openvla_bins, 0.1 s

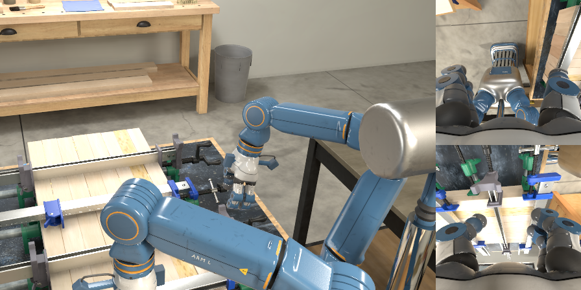R 38 116 1277, -29 86 42, 25 49 -84, 63, tips 0 -44 116, 15 42 118, -15 42 118. L -130 279 825, -6 86 50, -37 -49 79, 115, tips 0 72 116, 15 -71 117, -15 -71 117. Camera 1081, 6 -86 -50

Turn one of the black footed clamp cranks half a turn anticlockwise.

143 129 140 126 128 135 115 128 131 128 128 125 128 128 125 128 128 128 128 128 128 128 255 128 128 128 128 128 128 128 128 128
